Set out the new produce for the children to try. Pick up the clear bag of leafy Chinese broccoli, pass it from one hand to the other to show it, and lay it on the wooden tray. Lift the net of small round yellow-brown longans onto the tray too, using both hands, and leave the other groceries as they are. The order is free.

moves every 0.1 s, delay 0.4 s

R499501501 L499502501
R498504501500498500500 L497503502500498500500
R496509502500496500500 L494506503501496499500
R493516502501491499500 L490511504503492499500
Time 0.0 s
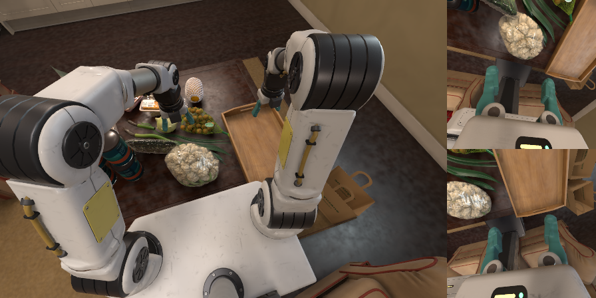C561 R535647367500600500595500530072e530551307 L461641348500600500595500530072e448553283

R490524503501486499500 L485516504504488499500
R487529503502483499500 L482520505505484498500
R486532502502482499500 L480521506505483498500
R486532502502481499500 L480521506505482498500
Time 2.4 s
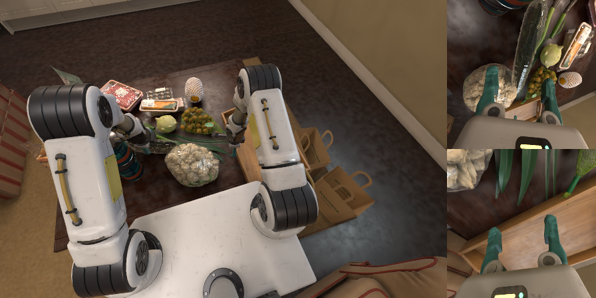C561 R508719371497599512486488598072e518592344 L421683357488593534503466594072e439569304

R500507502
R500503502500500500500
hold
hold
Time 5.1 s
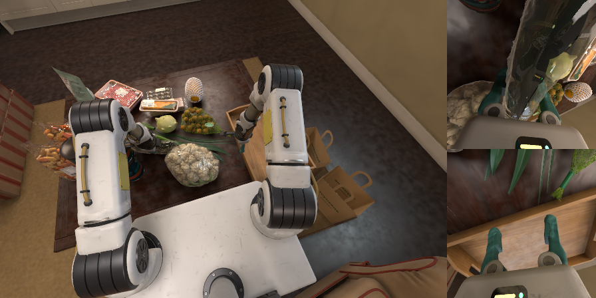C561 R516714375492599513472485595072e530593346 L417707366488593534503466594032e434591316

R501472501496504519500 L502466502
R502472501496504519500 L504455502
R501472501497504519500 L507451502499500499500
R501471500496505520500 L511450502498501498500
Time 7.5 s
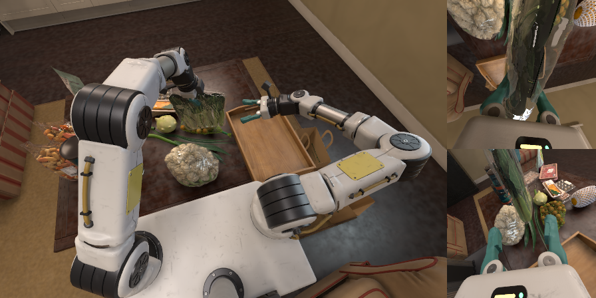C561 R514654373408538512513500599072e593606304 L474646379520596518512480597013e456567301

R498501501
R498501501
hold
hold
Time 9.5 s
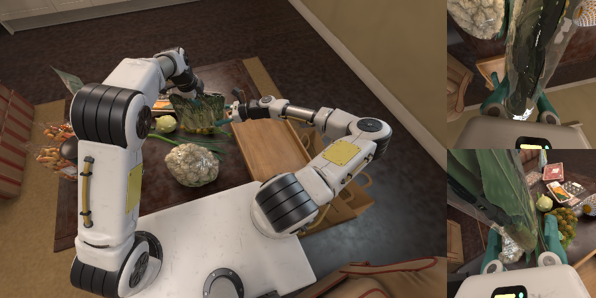C561 R490663376408537511512500599072e585614320 L474646379520596518512480597013e456566301

R500500501501499499500 L499500501500499499500
R502498502501498495500 L500500501500498495500
R505496503502497492500 L500500501500497492500
R507494503502495488500 L501499500500495488500
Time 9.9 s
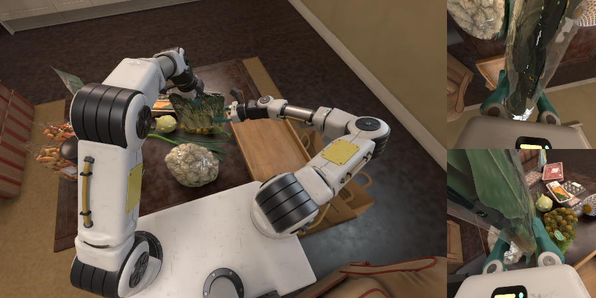C561 R489664377408538512513500599025e585614321 L474646379520596518512480597014e456567301

R509492503503494485500 L502499499500493485500
R510491504504494483500 L501499499500492483500
R510490504504493483500 L502500499499492483500
R510490504503493483500 L502501499499493483500
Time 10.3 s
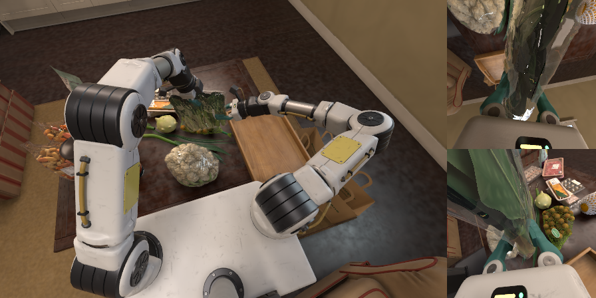C561 R491662377411545510509497600012e584609321 L475646379527594519507479597014e454566301

R510491504504494483500 L503501499500493483500
R508491504505495484500 L503502497501493483500
R507491503506495484500 L503503496502493483500
R507491503506495484500 L504503496503492483500
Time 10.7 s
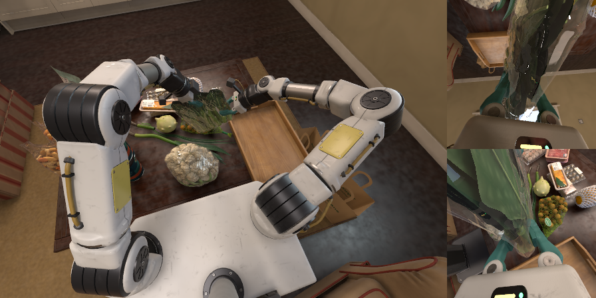C561 R496658378424565505498491600012e578592323 L476646378546586522491480598013e448565301

R507491503506495485500 L504504496503492483500
R506492503506495486500 L504504496502493484500
R505492503506495486500 L503504496502494485500
R504494503505496489500 L502503497502495488500e484499495
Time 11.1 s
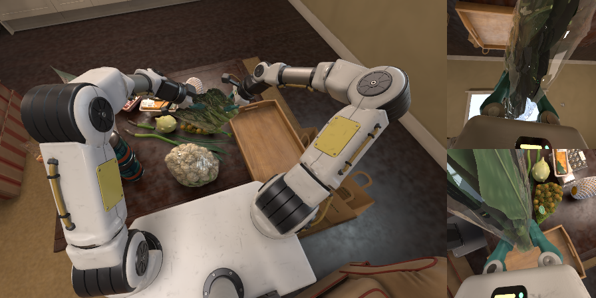C561 R500654379441581505488485598012e570579322 L478647377563572530476481595013e441565301

R502496502503498493500 L500502499502497492500
R501499502 L499501500501498496500
R500500502500500499500
hold
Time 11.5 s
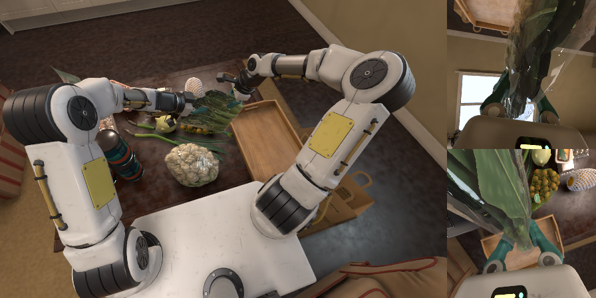C561 R503650380458590509477480595012e562569320 L481648375573556539463485592013e434566301

hold
hold
L499502502500500500540
L499502502500500500540
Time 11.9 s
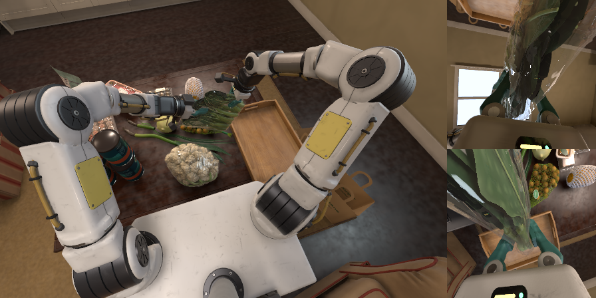C561 R503649380462592510475480595012e560566319 L481648374575552542460486590013e431567301

L499501501500500499540
L498500501500500499540
L499500501500500500540
L499500501499500500521
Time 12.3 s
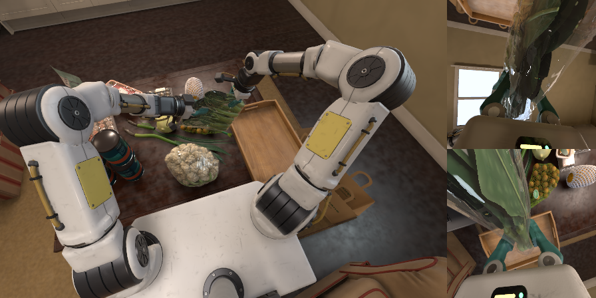C561 R504649380462592510475480595012e560566319 L481648374575552542460486590013e431567301

hold
hold
hold
hold
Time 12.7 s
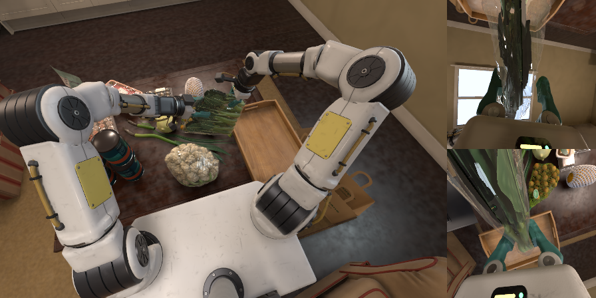C561 R504649380462592510475480595012e560566319 L481648374575551542460486590060e431567301

hold
L497499500
L494497498500501500500
R501499505501500500500 L486493495
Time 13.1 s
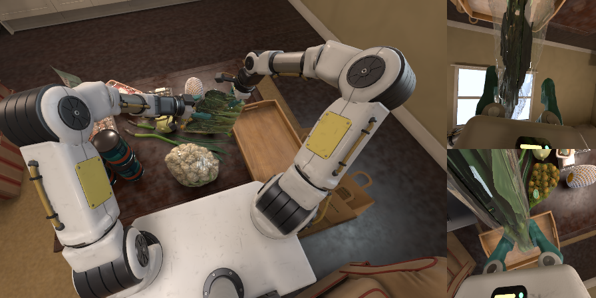C561 R504649380462592510475480595012e560566319 L481648374575552541460486590072e431567301

R505498511503501499500 L477489493501500501500
R513495520505502498500 L474490496503501504500
R519492529507502497500 L476496502506502508500
R524489536509503496500 L478503510508503512500
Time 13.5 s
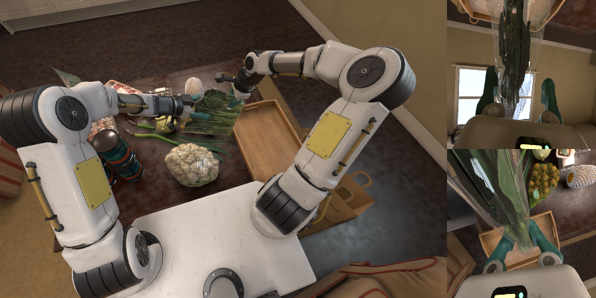C561 R504649380462592510475480595012e560566319 L479647373575552541460486591072e431567300

R526488539510503496500 L481507516510503514500
R527488540510504496500 L484509518511503515500
R526488540510504495500 L484510519511503515500
R527487540510504495500 L483510519511503515500
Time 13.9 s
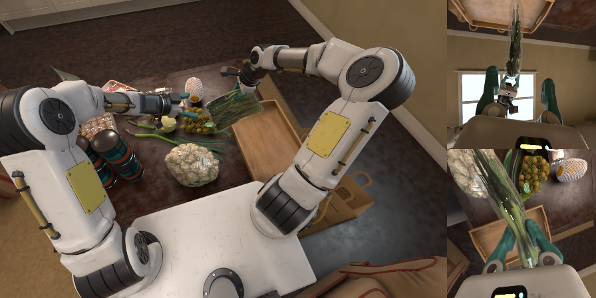C561 R510647389466592518477473593012e560567320 L469644372571555544463476590072e430563296

R527487539510503495500 L483509519511503515500
R527487539511503495500 L484509519512503515500
R527487539511504495500 L484509519512503515500
R526488539511504496500 L484509519511503515500
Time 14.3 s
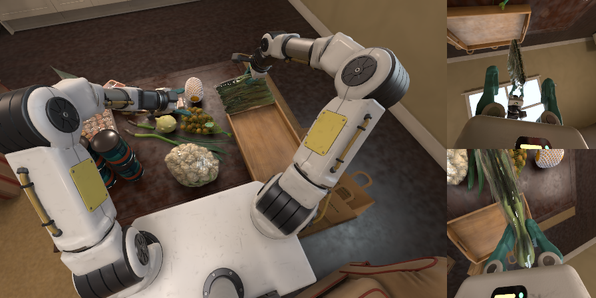C561 R522642405473591532479462590012e560568322 L463647379561562550475456586072e430564297

R524488537510503496500 L484508519511503515500
R519489531509502496500 L484508520512502515500
R513492522506502497500 L483508520512502515500
R507495512504502498500 L483507520511502514500
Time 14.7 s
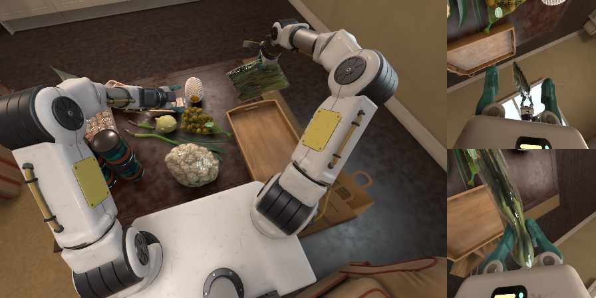C561 R534637421481587546480451585012e559572325 L456651387549565558491438578072e429567300

L483505520511502514500e490504500
L486505516509502511500e494502499
R499499502 L489504512506501508500e497499498
L493502508503501504500e501496497
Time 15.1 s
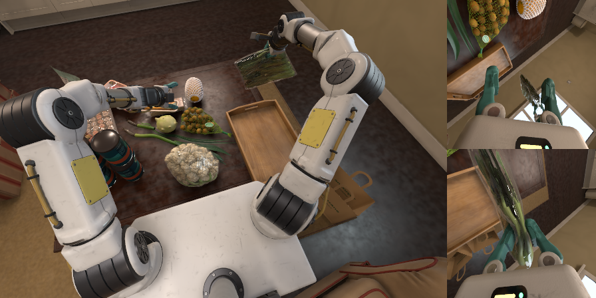C561 R541634431486583554480444580012e559577330 L450654394537564567510426566072e426571302

Le503493496
L498500503500500500500
hold
hold
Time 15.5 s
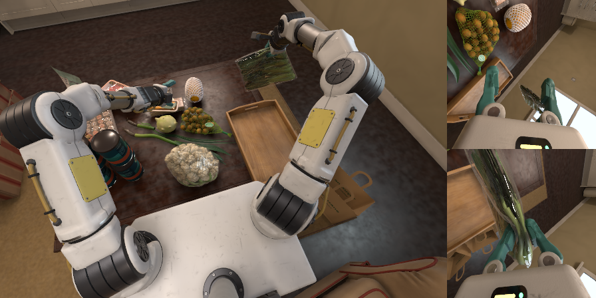C561 R542634432487582555481443580012e558577330 L446656399530561573523421557072e422575304

hold
hold
hold
R499498502 L497499502
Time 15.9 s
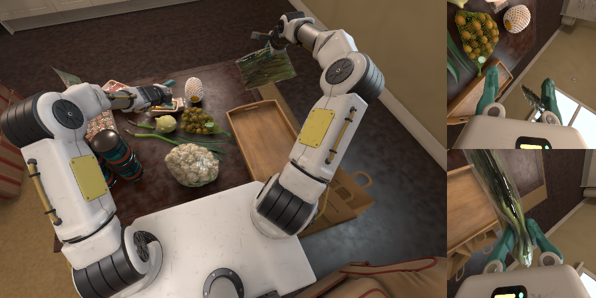C561 R542634432487582555481443580012e558577330 L445656399530561573523421557072e422575305

hold
hold
hold
hold
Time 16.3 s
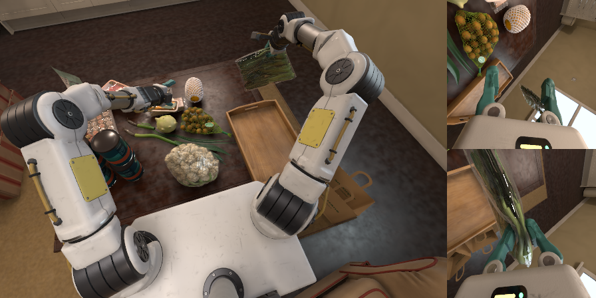C561 R542634432487582555481443580012e558577330 L445656399530561573523421557072e422575305

R499501502 L498502503
R499505502e505498491 L498506503e502498495
R499510502e505504491 L498511502e502503494
R499515501e504509491 L498516502e503508494
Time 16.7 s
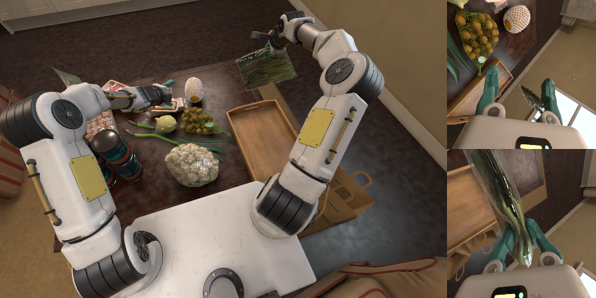C561 R542634432487582555481443580012e558577330 L445656399530561573523421557072e422575304

R499519501e504512491 L498520503e503512495
R499524501e504514492 L498525503e503515496
R499527502e504515492 L498528502e504516498
R499524502e504514492 L498525502e504514497
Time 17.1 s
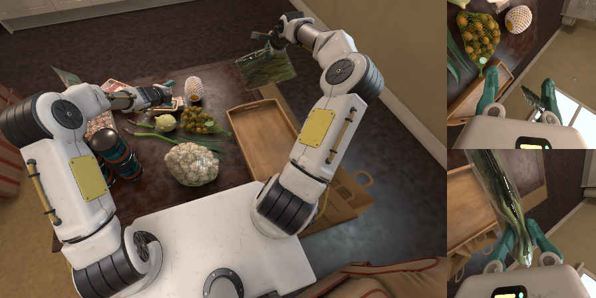C561 R542634432487582555481443580012e559576330 L445656399530561573523421557072e422574305

R499521501e504512491 L498522502e503513495
R499520501e504512491 L498521502e503513495
R499519501e503512492 L498520502e503512495
R499518501e503512491 L498519502e503512495
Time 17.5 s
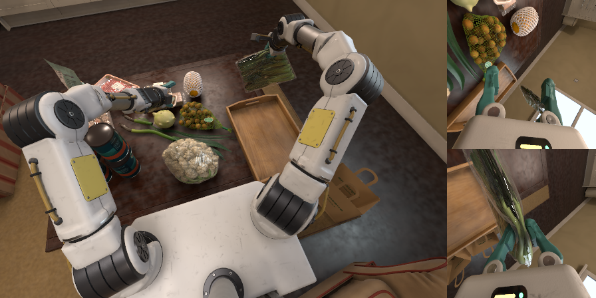C561 R542636432487582555481443580012e559576330 L445658399529561573523421557072e423575305

R499519501e503513491 L498521502e503513495
R499521501e504514492 L499522502e503514496
R499520502e504513492 L499521502e503513495
R499520502e503513492 L498521502e503513495
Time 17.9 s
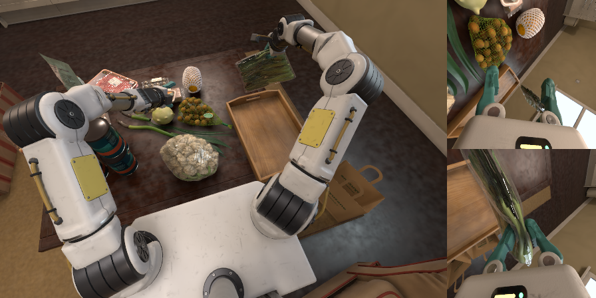C561 R542636432487582556481443580012e559576330 L445658399530561573523421557072e423575305

R499520501e503513492 L498522502e503514496
R499520501e504513492 L498522502e503514496
R500520501e504513492 L498521502e503513496
R500519501e503513492 L498520502e503513495
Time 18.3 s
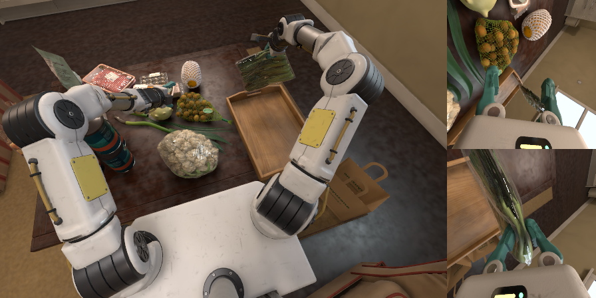C561 R542635432487582556481443580012e559576330 L445658399530561573523421557072e423575305

R499521501e503514492 L499522502e503514495
R499520501e503514492 L499522502e503514496
R499520501e503514492 L498522502e503514496
R500518501e503513492 L498520502e502513495
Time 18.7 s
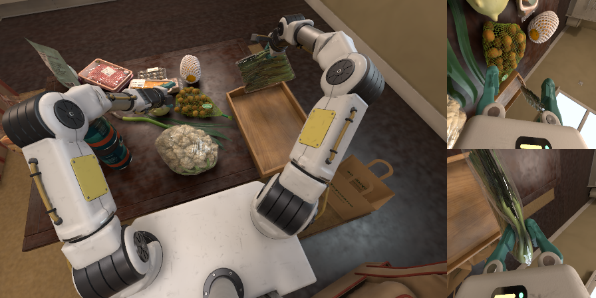C561 R542636432487582556481443580012e559576330 L445658399530561573523421557072e423575305

R499515501e503512492 L499516502e501511493
R499510502e502508492 L499511502e502507493
R499505501 L498506502
hold
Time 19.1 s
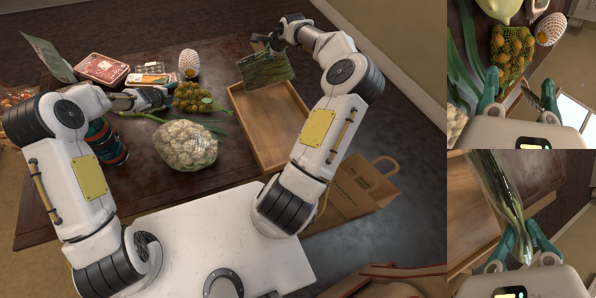C561 R542635431487582555481443580012e559576329 L445658399530561573523421557072e423575304

hold
L498502502
hold
hold
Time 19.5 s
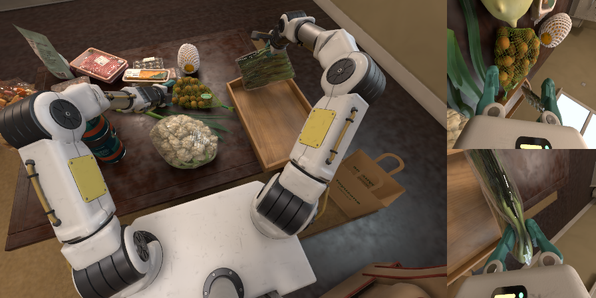C561 R542633431487582556481443580012e559577329 L446656399530561573523421557072e423575303

hold
hold
R500505502
R500512502
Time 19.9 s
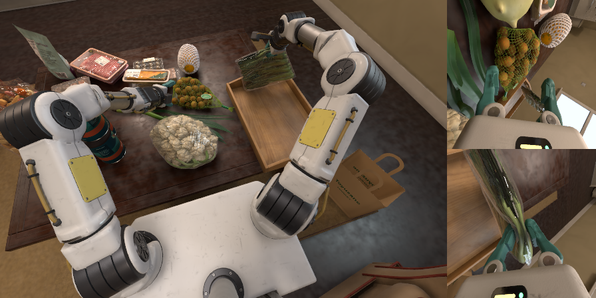C561 R542634431487582556481443580012e559577329 L446656399530561573523421557072e423575304

R501522497499499500500
R503530490497499500500
R506535481495500499500
R507539474492500498500
R507540469489500497500
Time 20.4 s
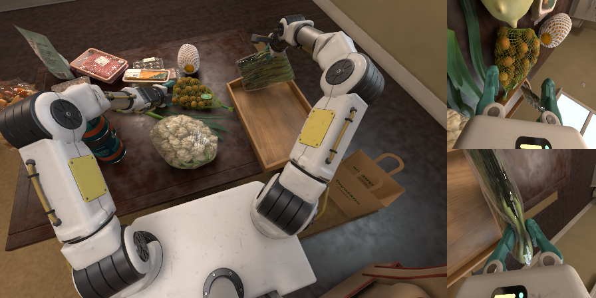C561 R542637432487582555480443580012e559578330 L446656399530561573523421557072e423575304

R508540468488500497500
R507539470488500497500
R506537473488500497500
R505535477488500497500
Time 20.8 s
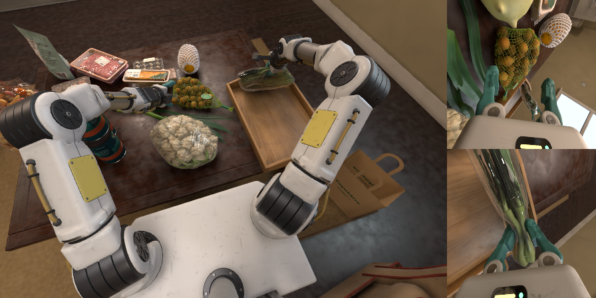C561 R545652422488587548479451584012e562578329 L446656399530561573523421557072e423575304

R504533481489500497500
R503528486491500498500
R502523490493500498500
R501515493496500499500
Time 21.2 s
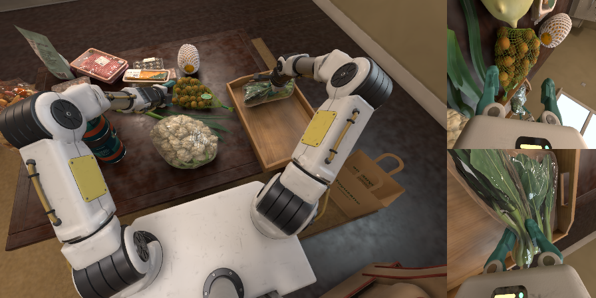C561 R548667410492594533477466591012e563579328 L446656399530561573523421557072e423575304

R501510494498500499521
R502507493
R502505492499500500540
R502504491
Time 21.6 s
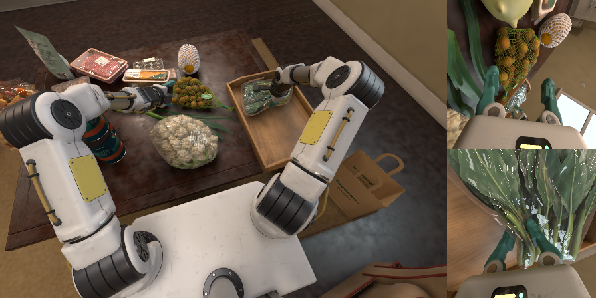C561 R549677404494597522477477594011e563583331 L446656399530561573523421557072e422575304

R502504491499500500540
R502503492500500500531
R502501493
R501496494499500500500
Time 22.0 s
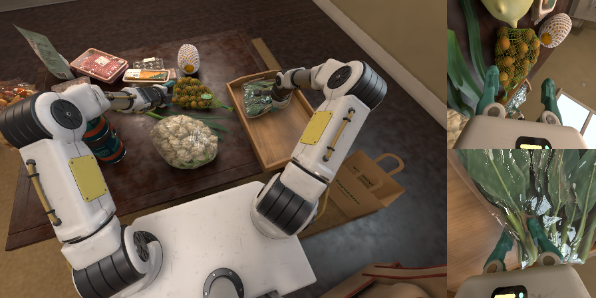C561 R551680400495598521477479595029e563582330 L446656399530561573523421557072e423575304

R501490495498500499500
R499480496498500499500
R497471495
R492465495
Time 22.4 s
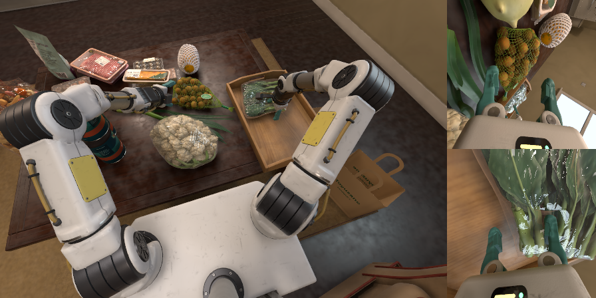C561 R552680396494598521477478595072e564580328 L446656399530561573523421557072e422575304

R489464496e497476477
R488470498500499500500
R491480499501499501500
R495491501
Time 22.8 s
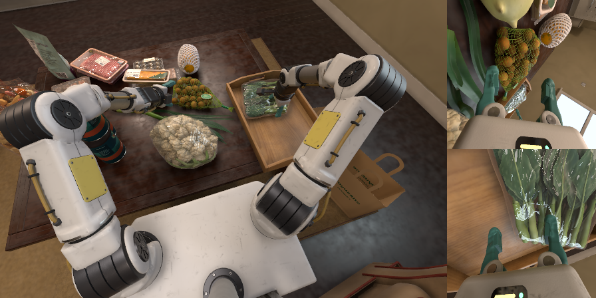C561 R551669393495598520477480595072e564574324 L446656399530561573523421557072e422575304

R498498501
hold
R499501501
R498501502500501500494
